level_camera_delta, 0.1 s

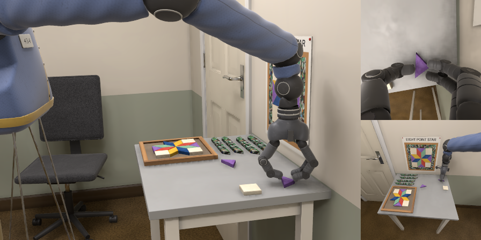R 288 429 1064, 0 100 -1, 99 0 -11, 24, tips 0 -24 158, 15 22 160, -15 22 160. Base. Camera 446, -1 22 97, 100 4 0

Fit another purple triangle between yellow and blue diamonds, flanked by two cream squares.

R499509500500500500501t500501499i500501500m500501500 B500500500
